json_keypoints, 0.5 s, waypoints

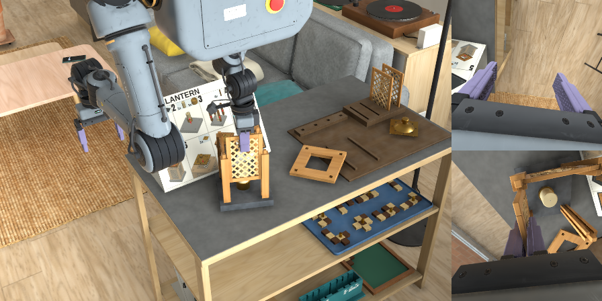R 135 -95 1049, -1 0 -100, 93 -37 -1, 10. L 274 280 1131, 0 0 -100, 0 100 0, 94. Base. Camera -991 533 1966, 72 -36 -59, -48 -87 -5
{"right": {"points": [136.2, -95.2, 1168.9, 121.3, -89.5, 1049.0, 148.8, -100.5, 1048.7]}, "left": {"points": [274.5, 279.7, 1251.1, 274.5, 336.7, 1131.1, 274.5, 222.7, 1131.1]}, "base": [0.0, 0.0, 0.000]}

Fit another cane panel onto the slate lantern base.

{"right": {"points": [136.2, -95.7, 1155.4, 122.9, -90.6, 1035.6, 147.4, -100.5, 1035.3]}, "left": {"points": [274.5, 279.7, 1251.2, 274.5, 336.7, 1131.2, 274.5, 222.7, 1131.2]}, "base": [0.1, 0.0, 0.000]}
